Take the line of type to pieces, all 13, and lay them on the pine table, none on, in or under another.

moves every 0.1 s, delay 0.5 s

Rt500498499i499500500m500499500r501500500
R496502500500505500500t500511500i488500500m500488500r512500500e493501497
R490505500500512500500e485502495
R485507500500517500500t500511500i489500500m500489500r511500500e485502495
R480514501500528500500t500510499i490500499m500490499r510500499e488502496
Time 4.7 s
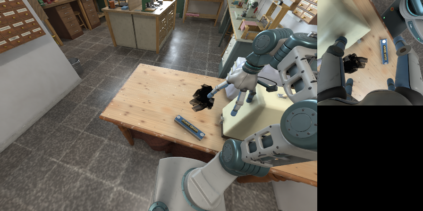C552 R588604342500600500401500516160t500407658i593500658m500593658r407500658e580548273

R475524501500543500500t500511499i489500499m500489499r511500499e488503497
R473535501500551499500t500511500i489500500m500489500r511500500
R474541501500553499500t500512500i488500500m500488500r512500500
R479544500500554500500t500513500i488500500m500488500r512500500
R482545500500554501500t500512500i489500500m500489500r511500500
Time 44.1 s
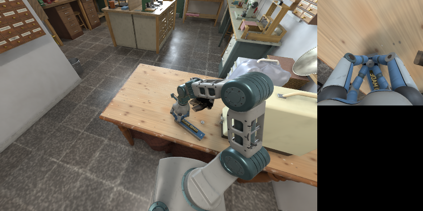C552 R537670356500600500598500480023t500479658i521500658m500521658r479500658e564559307

R501500501500468500500i489500495
R501500501500452500500
R501500501500446500500e502502498
R500500501501446500500
R500500501501446500500
R500500501500445500500
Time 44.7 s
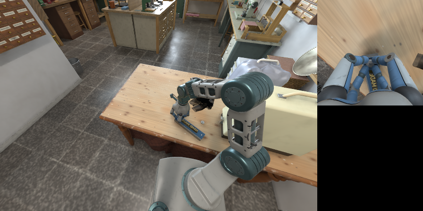C552 R537670356500600500600500500019t500481658i519500656m500519657r481500657e564559307

R500500501500446500500
R500501501500446500500
R500501501500446500500
R500500501500446500500
R500500501500446500500e501502499
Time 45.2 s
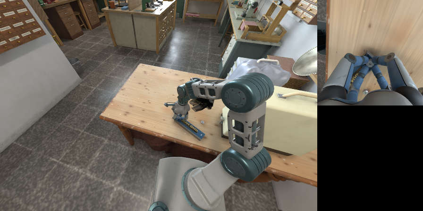C552 R537670356500600500556500583019t500481657i519500656m500519657r481500657e564559307

R500501501500446500500
R500501501500446500500
R500501501500446500500
R500501501501446500500
R500501500501446500500
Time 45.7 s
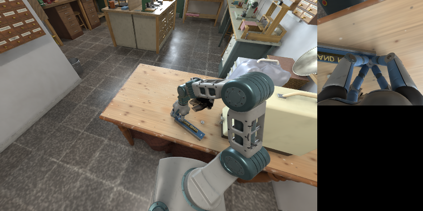C552 R537670356500600500463500593019t500482657i519500656m500519657r481500657e564559307

R500501500500446499500
R499501500500446499500
R500501500500446500500e501502499
R500501500500446500500
R500501500500446500500
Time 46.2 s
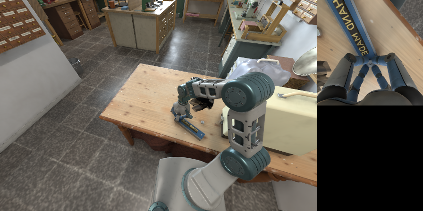C552 R537669356499600500402499521019t500482657i519500656m500519657r482500657e564559307

R500501500500446500500
R500501500500446500500
R500501500500446500500i491500496m499487494
R500501500500446500500
R501501500501458500500t500504498i495500498m500494497r506500497
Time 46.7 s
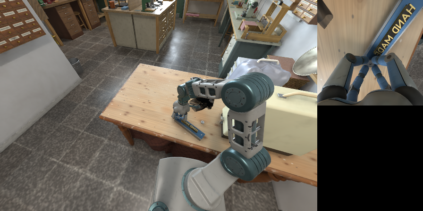C552 R537669356500600500428500430019t500482657i519500656m500519657r482500657e564559307

R501501500501479500500t500501500i499500500m500501500r499500500
R501501500500497500500t500498500i502500500m500502500r498500500
R500501500500506500500t500496500i504500500m500504500r496500500e502503498
R500501500500519500500t500496500i505500500
R500501500500538500500t500497500m500503500
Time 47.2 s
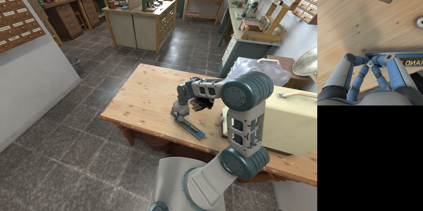C552 R537669356500600500512500401019t500482657i519500656m500520657r481500657e564559307

R500500501500552500500t500498500i501500500m500501500r498500500
R500500500500557500500t500498500
R500500499500557500500
R500500499500557500500
R500500500500557500500i503500502e501501499
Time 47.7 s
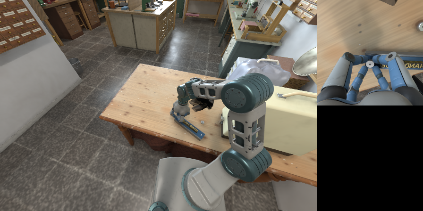C552 R537670356500600500489500401028t500477657i524500657m500524657r477500658e564559307

R500500500500557500500
R500500500500557500500
R500500500500557501500i501500500
R500500500500557501500
R500500500500557500500
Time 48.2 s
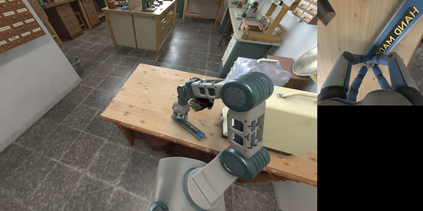C552 R537670356500600500409500459030t500475657i522500656m500524657r476500658e564559307

R500501499499556500500e501503500
R500501498499556500500
R501500499500557500500t500497501
R500501500500557500500
R500500500501557500500
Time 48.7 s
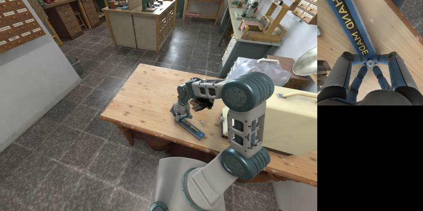C552 R536670356500600500418500557028t500477657i524500657m500524657r476500658e563559307

R501500500500557500500
R500500500500557501500t500501500
R500500501500557501500e503501498
R500500499500557500500
R500500499500557500500r497500501
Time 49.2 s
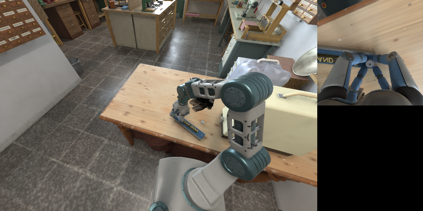C552 R537670356500600500507500600031t500475658i524500657m500524657r476500658e564559307

R500501500500557500500
R501500500500557500500r497500501
R500500500500557500500r499500500
R499500500500557500500e501503499
R500500500500544500500t500505500i496500500m500495500r506500500
